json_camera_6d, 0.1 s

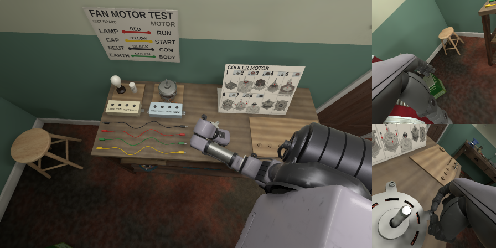R 181 85 930, 0 42 91, 100 -2 1, 0, tips 14 35 108, 22 54 110, 5 45 63, -12 43 56, -28 40 51. L -314 637 536, 0 42 91, 91 38 -18, 96, tips 15 12 123, 26 -105 124, 5 -106 125, -16 -106 122, -40 -102 103. Base. Head -57 65. Camera 953, 0 -42 -91
{"right": {"position": [0.181, 0.085, 0.930], "rotation": [-0.019, -0.908, 0.418, 1.000, -0.015, 0.012], "gripper": 0.000, "thumb": [0.014, 0.035, 0.108], "index": [0.022, 0.054, 0.110], "middle": [0.005, 0.045, 0.063], "ring": [-0.012, 0.043, 0.056], "little": [-0.028, 0.040, 0.051]}, "left": {"position": [-0.314, 0.637, 0.536], "rotation": [0.422, -0.821, 0.384, 0.907, 0.381, -0.180], "gripper": 0.096, "thumb": [0.015, 0.012, 0.123], "index": [0.026, -0.105, 0.124], "middle": [0.005, -0.106, 0.125], "ring": [-0.016, -0.106, 0.122], "little": [-0.040, -0.102, 0.103]}, "base": [0.000, 0.000, 0.000], "head": [-0.995, 1.134]}

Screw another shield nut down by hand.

{"right": {"position": [0.181, 0.084, 0.928], "rotation": [-0.043, -0.906, 0.421, 0.999, -0.038, 0.019], "gripper": 0.000, "thumb": [0.014, 0.035, 0.108], "index": [0.022, 0.054, 0.109], "middle": [0.005, 0.045, 0.063], "ring": [-0.012, 0.043, 0.056], "little": [-0.027, 0.039, 0.052]}, "left": {"position": [-0.314, 0.637, 0.536], "rotation": [0.422, -0.821, 0.384, 0.907, 0.381, -0.181], "gripper": 0.096, "thumb": [0.015, 0.012, 0.123], "index": [0.026, -0.105, 0.124], "middle": [0.005, -0.106, 0.125], "ring": [-0.016, -0.106, 0.122], "little": [-0.040, -0.102, 0.103]}, "base": [0.000, 0.000, 0.000], "head": [-0.995, 1.134]}
